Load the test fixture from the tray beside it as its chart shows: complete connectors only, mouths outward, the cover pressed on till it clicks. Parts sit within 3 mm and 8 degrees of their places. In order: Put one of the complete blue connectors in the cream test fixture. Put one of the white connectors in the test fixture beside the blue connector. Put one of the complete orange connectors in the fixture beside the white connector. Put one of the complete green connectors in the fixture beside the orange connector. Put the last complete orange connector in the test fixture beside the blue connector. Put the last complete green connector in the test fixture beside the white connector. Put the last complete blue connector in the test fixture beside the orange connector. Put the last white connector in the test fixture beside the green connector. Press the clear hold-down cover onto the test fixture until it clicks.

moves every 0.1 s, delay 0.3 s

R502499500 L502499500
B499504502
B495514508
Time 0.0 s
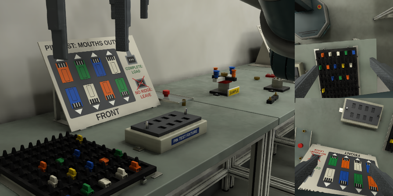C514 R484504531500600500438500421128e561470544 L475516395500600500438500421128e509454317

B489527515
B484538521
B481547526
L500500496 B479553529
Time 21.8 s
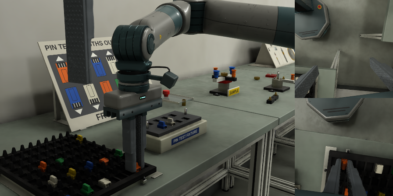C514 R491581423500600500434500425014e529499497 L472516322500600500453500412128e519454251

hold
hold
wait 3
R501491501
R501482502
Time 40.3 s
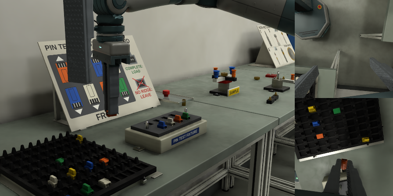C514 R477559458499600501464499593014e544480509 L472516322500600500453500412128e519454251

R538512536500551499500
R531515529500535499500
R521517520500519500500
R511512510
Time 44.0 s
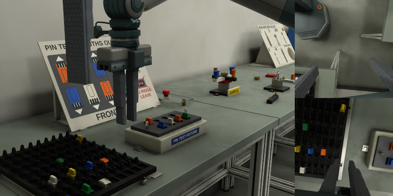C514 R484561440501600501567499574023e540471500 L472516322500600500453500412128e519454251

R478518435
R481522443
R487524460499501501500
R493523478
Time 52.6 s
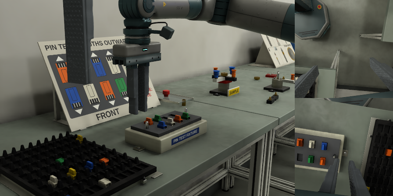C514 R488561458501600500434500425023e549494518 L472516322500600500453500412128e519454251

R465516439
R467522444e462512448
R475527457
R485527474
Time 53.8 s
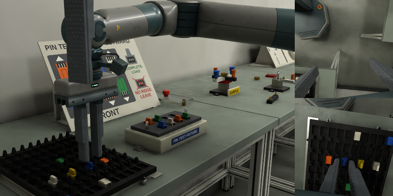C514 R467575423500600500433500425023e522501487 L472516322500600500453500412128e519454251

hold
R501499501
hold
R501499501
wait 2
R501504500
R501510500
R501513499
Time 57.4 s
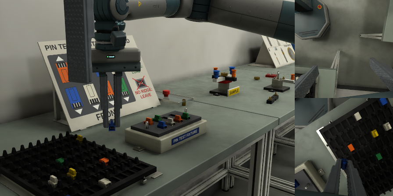C514 R478562441500600500400500493014e534491503 L472515322500600500453500412128e519454251

R529495544500564500500
R529497544500563500500
R529499544500563499500e539492525
R529500544500563499500
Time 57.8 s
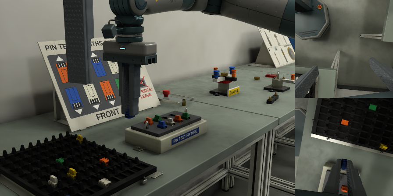C514 R488560457500600499425500567014e548486515 L472516322500600500453500412128e519454251

R529502544500564499500
R529504544500563499500
R530508546501558499500
R529512545501549500500e540504519
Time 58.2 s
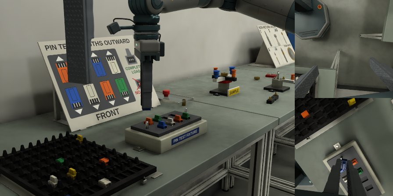C514 R498559473500600499495501600014e563483525 L472516322500600500453500412128e519454251

R523516535501533500500e530506514
R515517522500517500500
R508512511
hold
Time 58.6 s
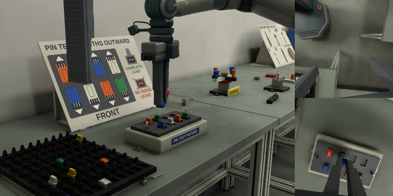C514 R508563489500600500559500580014e578484533 L472515322500600500453500412128e519454251

hold
hold
hold
hold
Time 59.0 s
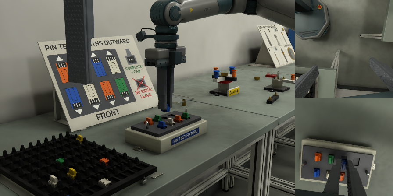C514 R511567493500600499567500575014e583487536 L472516322500600500453500412128e519454251

hold
R500500499
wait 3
R501505500
R501510500501500500500
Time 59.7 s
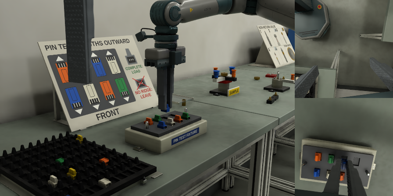C514 R511567493500600499566500575014e583487535 L472516322500600500453500412128e519454251

R501514500
R501513500
R501511500
R501507500
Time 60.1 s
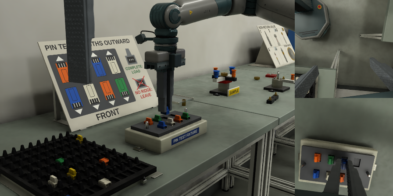C514 R510569493500600500566500575014e583487535 L472516322500600500453500412128e519454251

R501503500
hold
hold
R501500500500500501514
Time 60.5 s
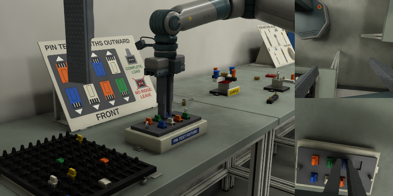C514 R510573493500600500566499575014e582489536 L472516322500600500453500412128e519454251

R501500500500500501509
hold
hold
R501497500
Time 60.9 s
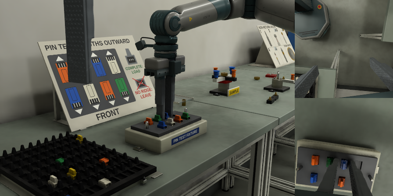C514 R510574493500600500566500575025e582490536 L472516322500600500453500412128e519454251

R501490500
R500482498
R493475488
R484473474e475481485
R472477457e457480476
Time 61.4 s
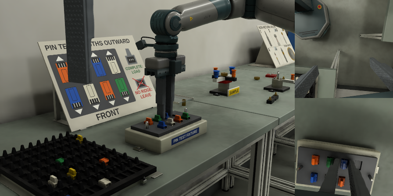C514 R510573493500600500566500575023e582489536 L472516322500600500453500412128e519454251

R464482445e445482468
R459489438e439489463
R458493436e438492458
R458496435e440495454
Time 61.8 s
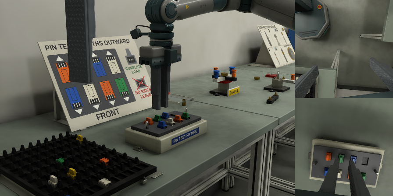C514 R505564485499600500566500575023e575483531 L472515322500600500453500412128e519454251

R458497435e443497451
R458499435e446500448
R458501435e449503445
R458504436499500501500e452507443
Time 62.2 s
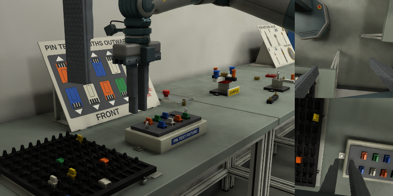C514 R489561462500600501566499575023e553479517 L472516322500600500453500412128e519454251

R458506436
R458508437
R459511438
R462517442
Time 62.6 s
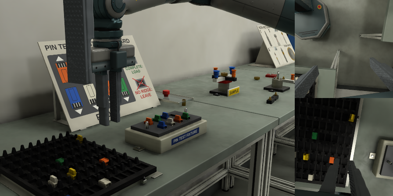C514 R474562439500600501566499575023e534480497 L472516322500600500453500412128e519454251

R466521448
R476524464
R486522480
R495515494
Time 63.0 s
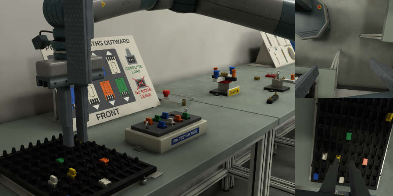C514 R459566416501600500566499575023e520485474 L472516322500600500453500412128e519454251

R499506499
hold
hold
hold
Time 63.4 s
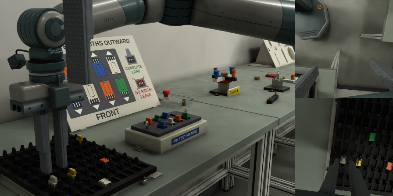C514 R452574406500600500566500575023e514492463 L472516322500600500453500412128e519454252

R500502501
R500505501
R500509501
R501510501
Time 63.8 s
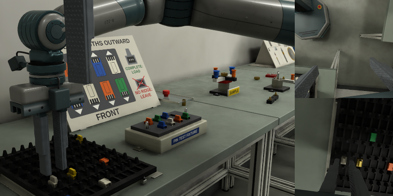C514 R452574406500600500566500575023e514492463 L472516322500600500453500412128e519454251

R501511501
R501511500
R501509500
R502506500
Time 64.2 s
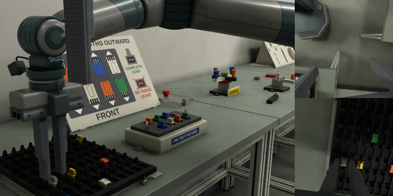C514 R451577406500600500566500575023e514494462 L472516322500600500453500412128e519454251

hold
hold
hold
R501499501500500500485
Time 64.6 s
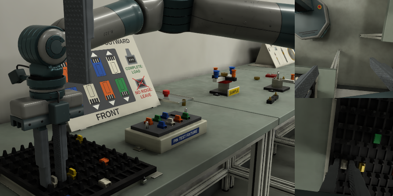C514 R451581406500600500566500575023e514496462 L472516322500600500453500412128e519454251

hold
hold
hold
R501499500500500500494
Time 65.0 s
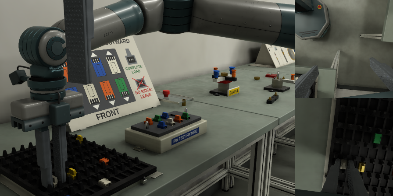C514 R451581406500600500566500575014e514496462 L472516322500600500453500412128e519454251

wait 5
R502491501
R503482502
R506470507500499500500
R512463515500495500500
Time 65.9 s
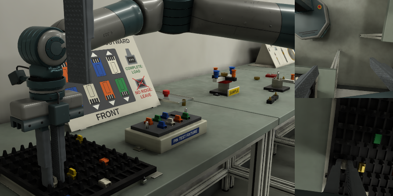C514 R451581406500600500566500575014e513496462 L472516322500600500453500412128e519454251

R523463530500483500500
R532469545500468500500
R538476553500454499500
R540483555500445499500
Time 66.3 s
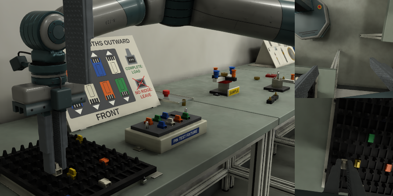C514 R453572408500600500565500576014e515491465 L472516322500600500453500412128e519454251

R540487554500441499500
R540490554501439499500e534501554
R540492555501439499500
R540493555501439499500
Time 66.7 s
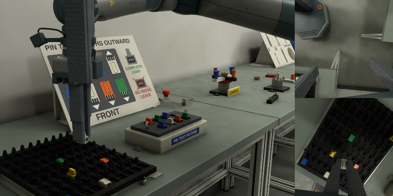C514 R465563425499600500521500598014e525485486 L472515322500600500453500412128e519454251

R540495555500439498500
R540497556501438498500
R540498556501438499500e546512544
R540499555500439499500e548512541
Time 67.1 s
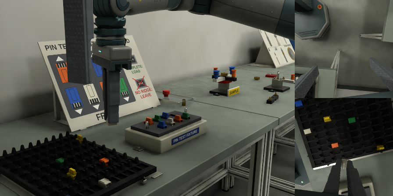C514 R480560447499600500440499580014e542487510 L472516322500600500453500412128e519454251

R540500554500440499500e550512538
R539502553501441499500
R538504552501443499500
R538505552501444499500
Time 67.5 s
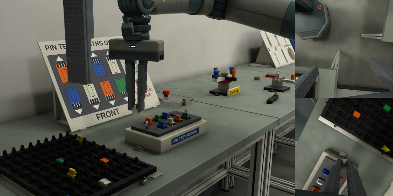C514 R492559464499600500403499525014e555490522 L472516322500600500453500412128e519454251

R537508551500452499500
R536511550500462500500e552514521
R530514540500475500500
R520515526501487500500
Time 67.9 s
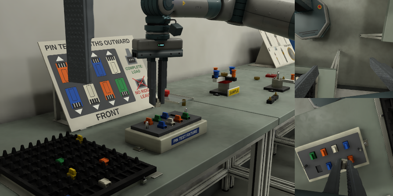C514 R506560483500600500411500455014e574496534 L472516322500600500453500412128e519454251

R510512513
R504507505
hold
hold
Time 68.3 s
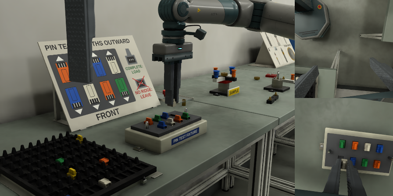C514 R517566499499600500433499426014e591501541 L472515322500600500453500412128e519454251

hold
R501505499
R500511499
R500515499
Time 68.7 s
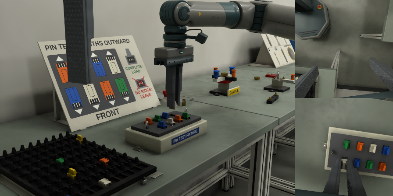C514 R517567499500600500433500426014e592502541 L472516322500600500453500412128e519454251

R500514500499499500500
R501511500
R501508500
hold
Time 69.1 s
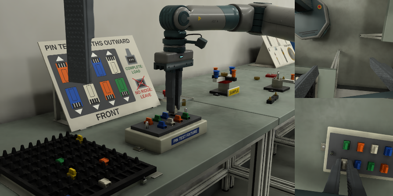C514 R517571499500600500433500426014e591503541 L472516322500600500453500412128e519454251

hold
hold
R502499500500500500514
R502499500500500500509
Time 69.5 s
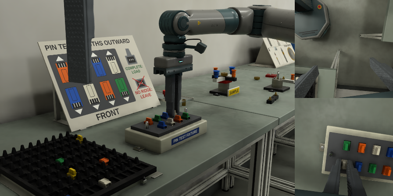C514 R517574499500600500434500425014e591505541 L472516322500600500453500412128e519454251

hold
hold
R500498500
R500491500
R501482501
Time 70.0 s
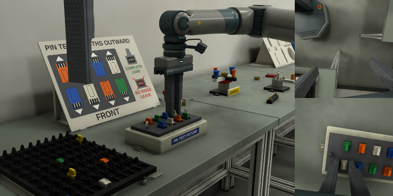C514 R517574499500600500434500425023e591505541 L472515322500600500453500412128e519454251

R503470510500501500500
R504463523500505500523
R507465543500516500500e522485503
R508472561500528500500
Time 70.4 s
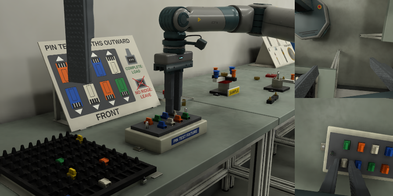C514 R517570500500600500434500425023e591504541 L472516322500600500453500412128e519454251

R510482573500538500500
R509490577500544500500
R509496578501546500500
R507500578501547500500e511500501
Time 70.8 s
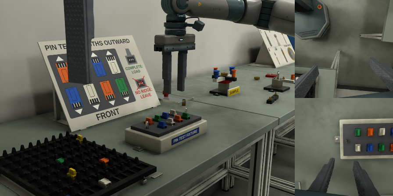C514 R519558516500600499418500442046e598499542 L472516322500600500453500412128e519454251

R506504578501548500500
R504506578501548500500
R502511577502548500500
R499516576502546500500
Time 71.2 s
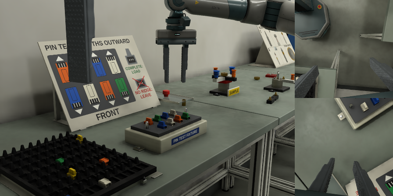C514 R521557544500600499400500495046e606500543 L472515322500600500453500412128e519454251

R494521571502540500500
R490524562502531500500
R489524545502519500500
R490521528502509500500
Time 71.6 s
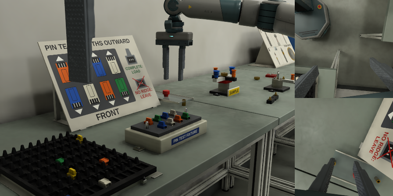C514 R522561572500600499414501551046e603501543 L472515323500600500453500412128e519454251

R493513513
hold
hold
hold
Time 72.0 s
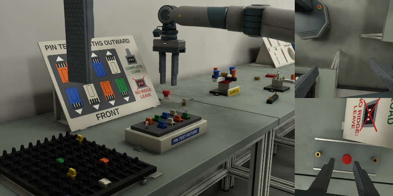C514 R518570587500600499428501570046e590505541 L472515323500600500453500412128e519454251

hold
hold
hold
hold
hold
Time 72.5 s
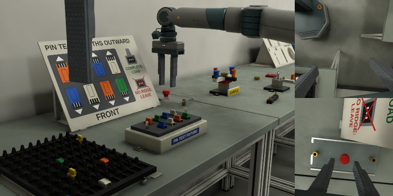C514 R518571588500600500428500570046e589506540 L472515322500600500453500412128e519454251

R500498499
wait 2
R501499499
hold
R500501498500499500500
R499505497500497500500
R498509496500496500500
R499513497
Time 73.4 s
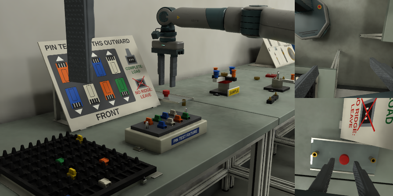C514 R517570588500600500428500569046e589506540 L472515322500600500453500412128e519454251

R500514498
R501514499
R501512500
R501509500
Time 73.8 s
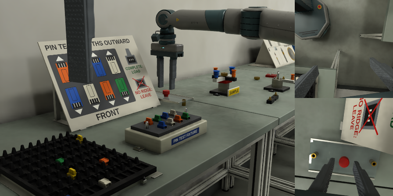C514 R517573587500600500426500567046e588507540 L472515322500600500453500412128e519454251

R501505499
hold
hold
hold
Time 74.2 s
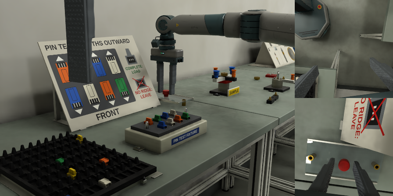C514 R517578587500600500426500567046e588509540 L472515323500600500453500412128e519454251

R501499500500500500467
hold
hold
hold
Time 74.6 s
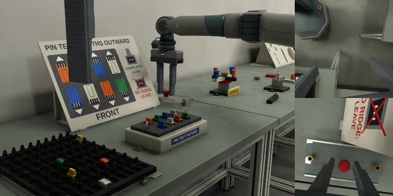C514 R517579587500600500426500567046e588510540 L472515322500600500453500412128e519454251

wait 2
R502492500
R504483501
R509470501
R516461497
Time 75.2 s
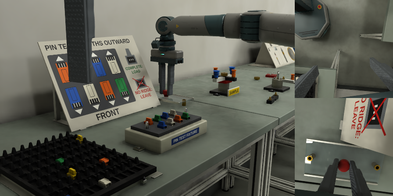C514 R517579587500600500426500567027e588510540 L472515322500600500453500412128e519454251

R527457486e533479506
R536458475
R541463464
R539468455499499500500
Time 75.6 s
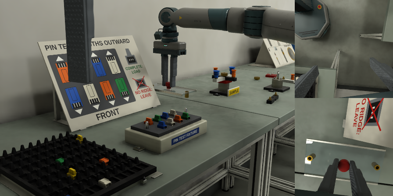C514 R520569587500600500426500567027e591506541 L472515323500600500453500412128e519454251

R529474446499498500500
R517479440499494499500
R505483435499485499500
R496486433499474499500
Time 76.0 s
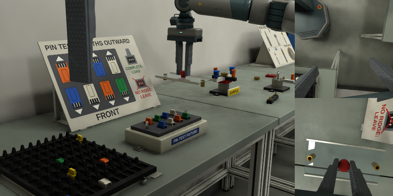C514 R534556574499600501425499566027e611501543 L473515323500600500453500412128e519454251

R489489433499466499500e492492499
R486492433499462499500
R482493434499460499500
R480494434499459500500
